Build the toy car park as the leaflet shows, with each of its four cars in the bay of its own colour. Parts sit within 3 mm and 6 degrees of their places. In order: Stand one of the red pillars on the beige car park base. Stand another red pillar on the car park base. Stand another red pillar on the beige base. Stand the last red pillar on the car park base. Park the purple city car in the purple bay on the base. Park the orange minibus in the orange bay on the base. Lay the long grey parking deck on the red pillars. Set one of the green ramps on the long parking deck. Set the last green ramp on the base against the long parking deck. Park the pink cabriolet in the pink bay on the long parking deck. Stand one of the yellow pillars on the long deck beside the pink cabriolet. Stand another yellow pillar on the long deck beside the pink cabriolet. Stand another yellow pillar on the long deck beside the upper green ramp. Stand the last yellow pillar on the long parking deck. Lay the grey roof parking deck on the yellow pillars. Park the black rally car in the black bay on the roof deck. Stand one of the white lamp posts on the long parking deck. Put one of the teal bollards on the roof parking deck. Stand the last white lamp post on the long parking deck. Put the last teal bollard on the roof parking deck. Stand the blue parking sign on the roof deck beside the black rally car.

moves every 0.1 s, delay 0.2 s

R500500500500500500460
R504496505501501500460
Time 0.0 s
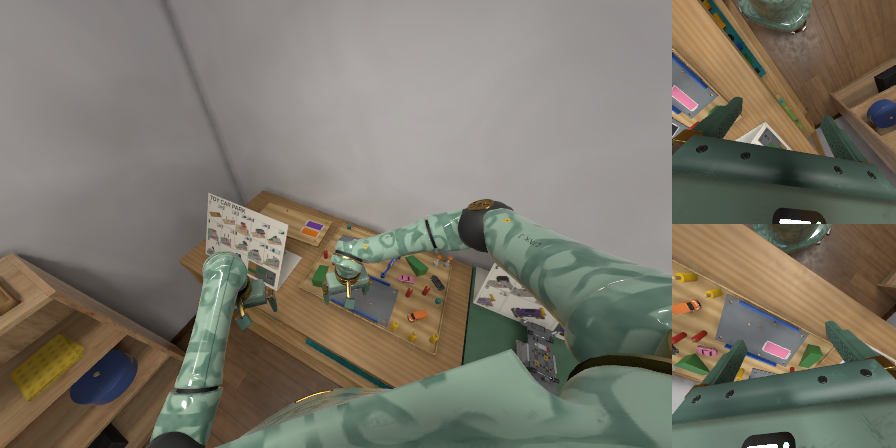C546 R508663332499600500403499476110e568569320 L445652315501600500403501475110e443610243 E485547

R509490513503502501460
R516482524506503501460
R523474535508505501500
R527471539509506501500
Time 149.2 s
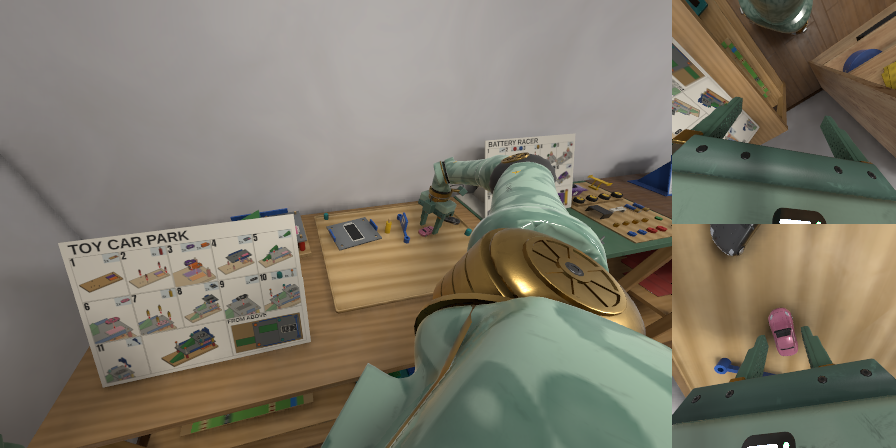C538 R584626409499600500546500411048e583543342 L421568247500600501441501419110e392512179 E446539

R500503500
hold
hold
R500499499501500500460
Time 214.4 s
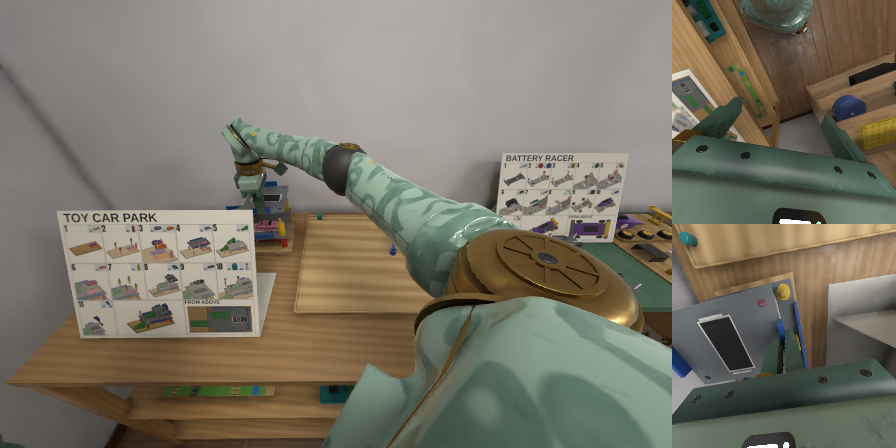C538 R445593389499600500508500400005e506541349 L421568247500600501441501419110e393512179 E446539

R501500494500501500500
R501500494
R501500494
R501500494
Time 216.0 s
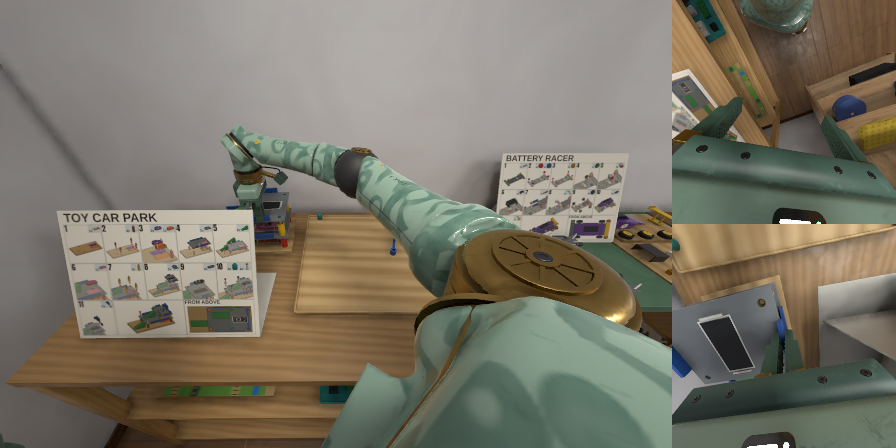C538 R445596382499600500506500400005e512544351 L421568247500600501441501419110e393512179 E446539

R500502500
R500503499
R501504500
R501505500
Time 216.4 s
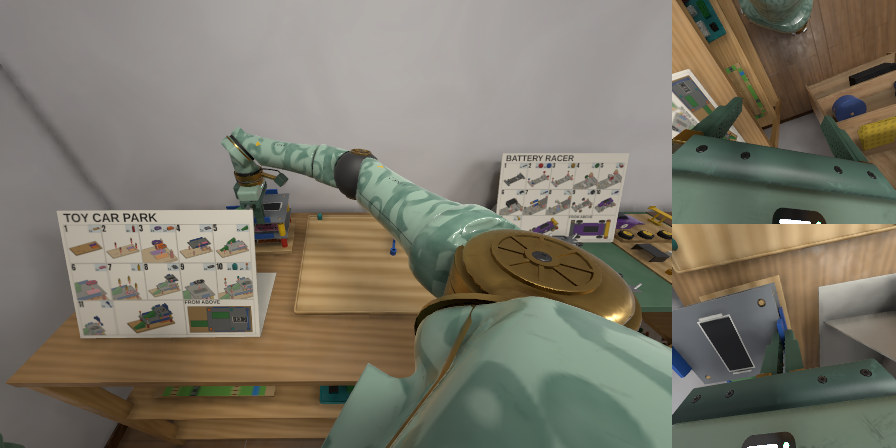C538 R446597382499600500506500400005e512544351 L421568247500600501441501419110e393512179 E446539

R500505500
R500503499
hold
hold
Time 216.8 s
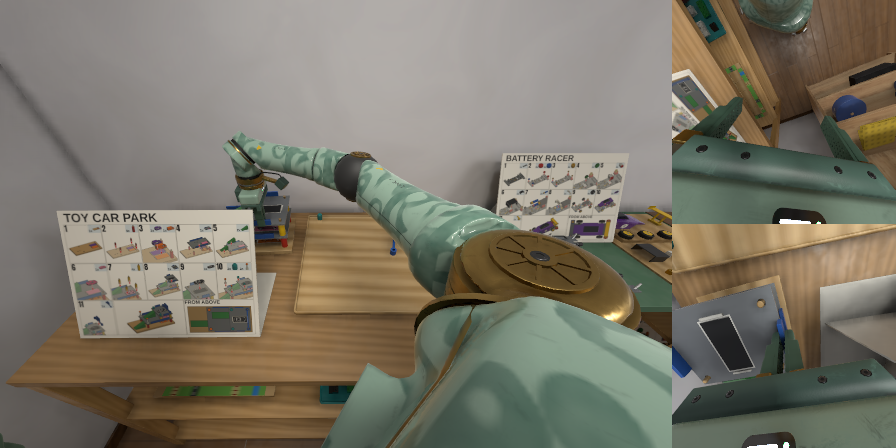C538 R445599382499600500506500400005e512546351 L421568247500600501441501419110e393512179 E446539

R501500500
hold
hold
R501500500500500499510
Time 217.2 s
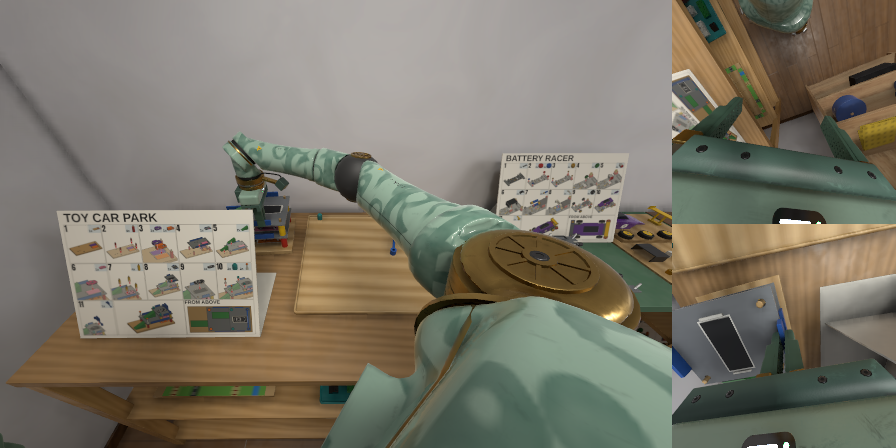C538 R445599382498600500506500400005e512546351 L421568247500600501441501419110e393512179 E446539

R501500500500500499509
R500499499
hold
R501497500
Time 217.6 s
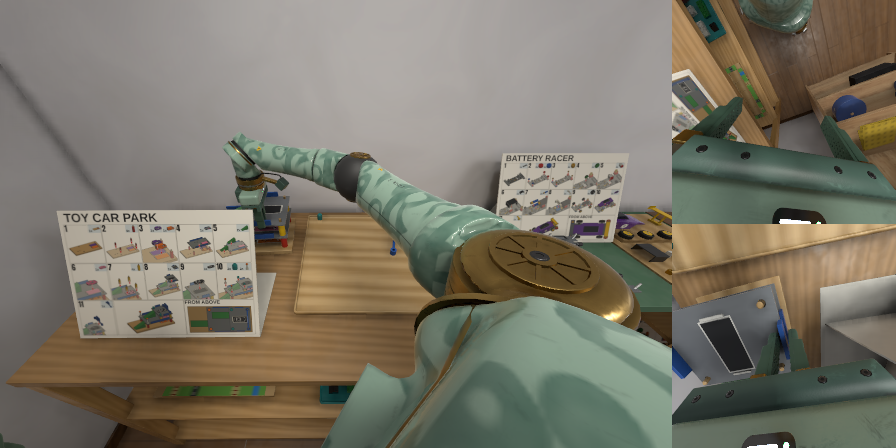C538 R446600383499600500506500400014e512546351 L421569247500600501441501419110e393512179 E446539

R503487500
R510478501500498500500
R529480503500488500500
R549489505500478500533
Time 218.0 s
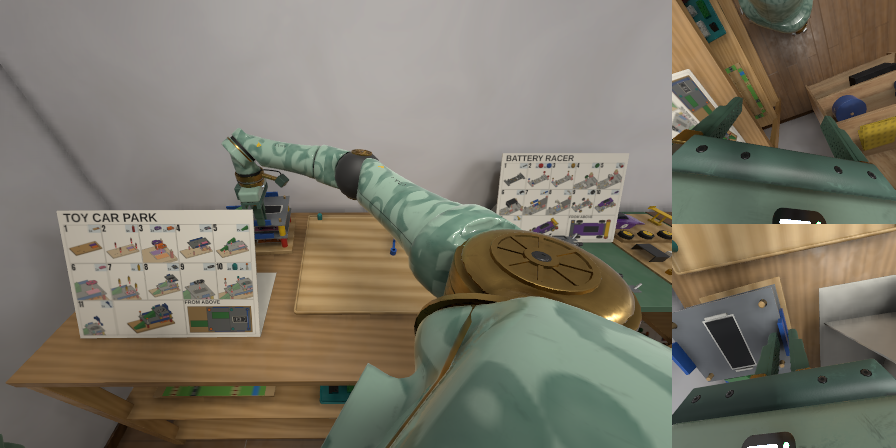C538 R447596382499600500507500400014e512545351 L421569247500600501441501419110e393512179 E446539

R560498507499473500500
R564503507499473499500
R564506507499473499500
R564507506499473499500
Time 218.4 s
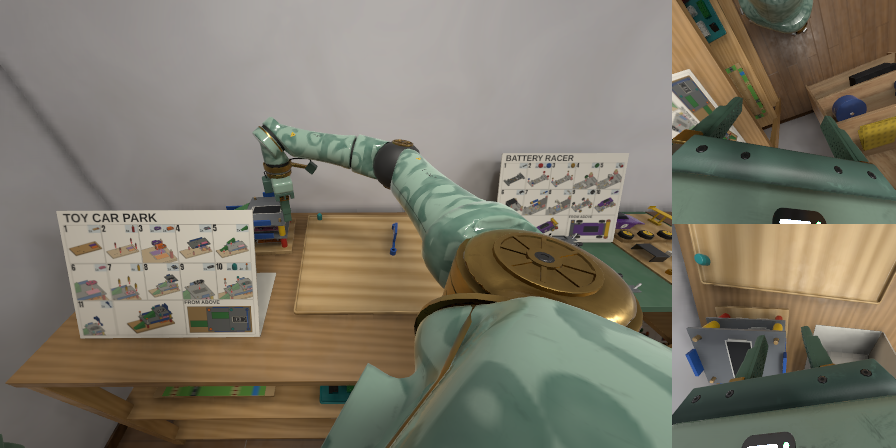C538 R467592385499600500538501407047e531542356 L421568247500600501441501419110e392513179 E446539

R565507507499472499500
R565507507499473499500
R564507507499473499500
R564507507499473499500
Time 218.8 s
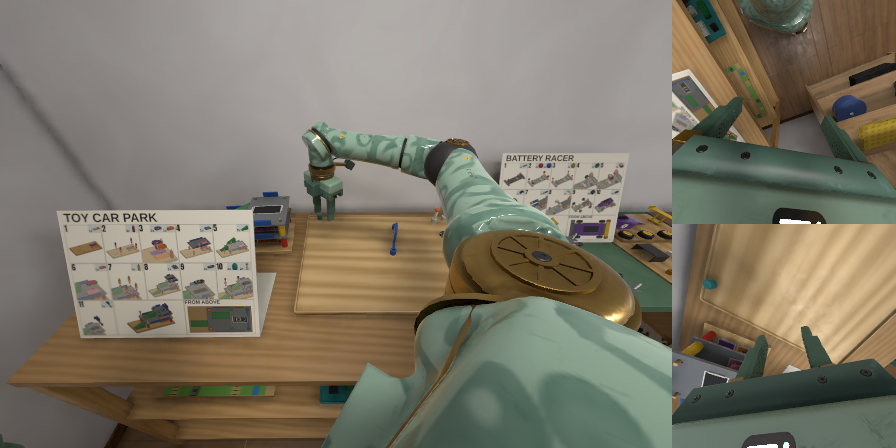C538 R495595388499600500572500430047e556541354 L421568247500600501441501419110e392513179 E446539

R564507507499473499500
R564507507500473500500
R564507506500473500500
R564507506499474499500
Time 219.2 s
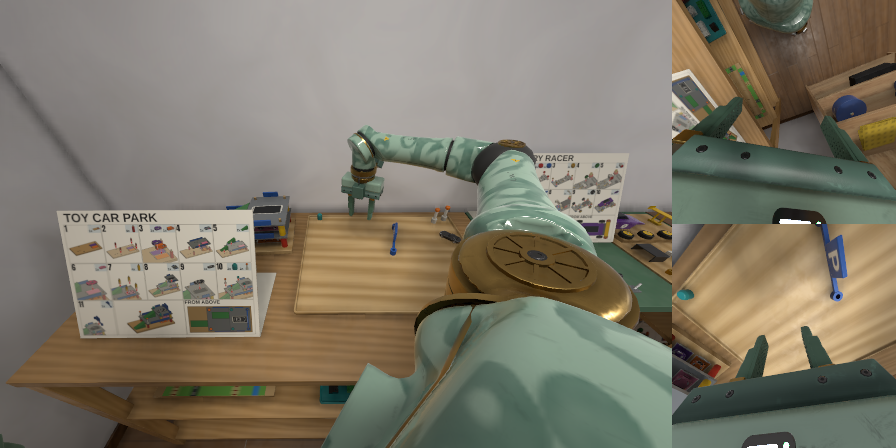C538 R523599391500600499593500464047e576539346 L421568247500600501441501419110e392513179 E446539

R563507507499474499500e525498481
R563507508500474500500
R563507507500475500500
R564507507500475499500
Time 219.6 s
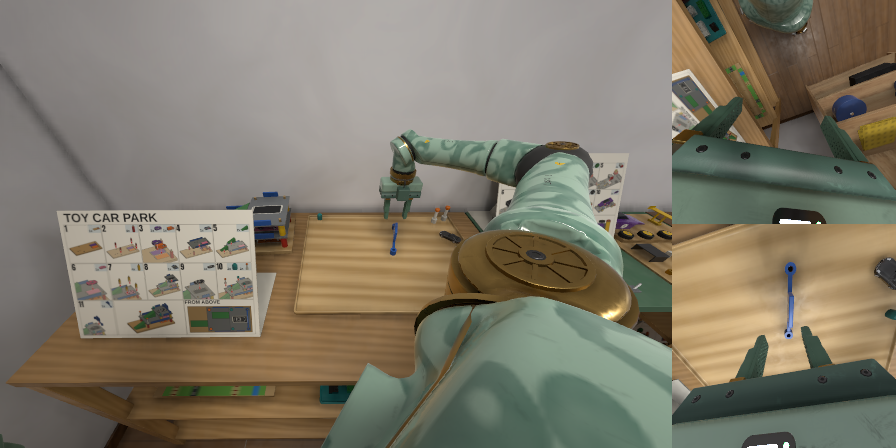C538 R550602395500600499600500503047e590536337 L421568247500600501441501419110e392513179 E446539

R563506507500473499500
R563507507500471500500
R561507506499472500500e504502495
R557506506500475500500
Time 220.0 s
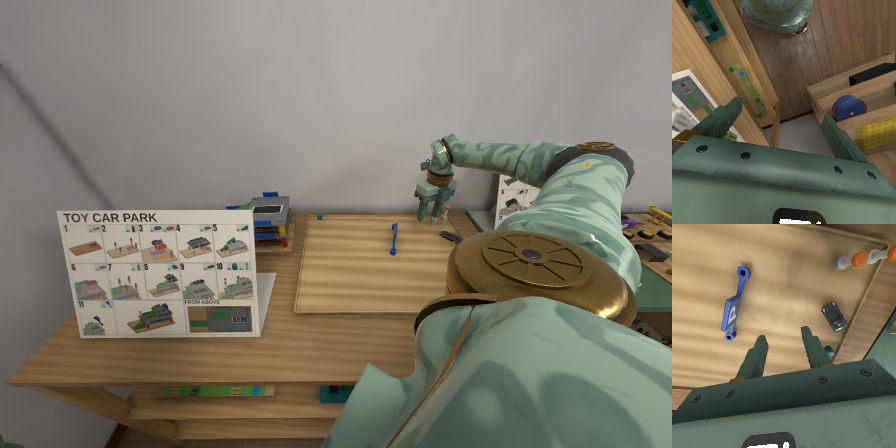C538 R578606398500600500591500542047e596534330 L421568247500600501441501419110e392513179 E446539

R544504505500480500500
R530502503500486499500
R514501502500493499500
R505500501
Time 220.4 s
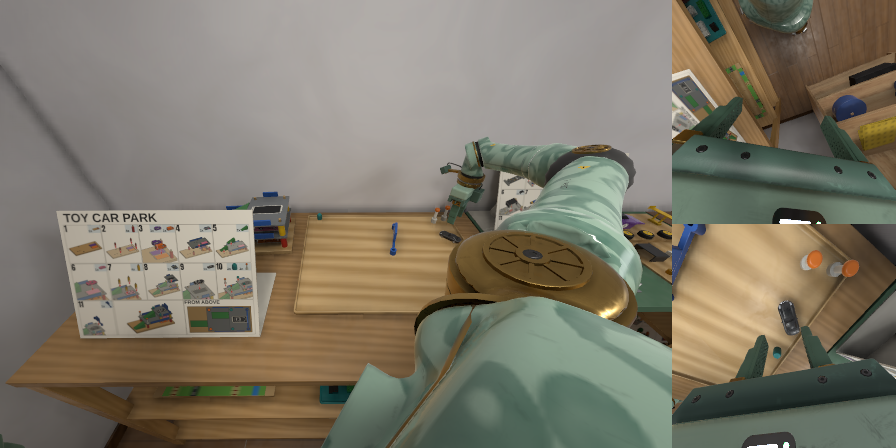C538 R600608400500600500572500569047e597535330 L421568247500600501441501419110e392512179 E446539

hold
hold
hold
hold
R499500499
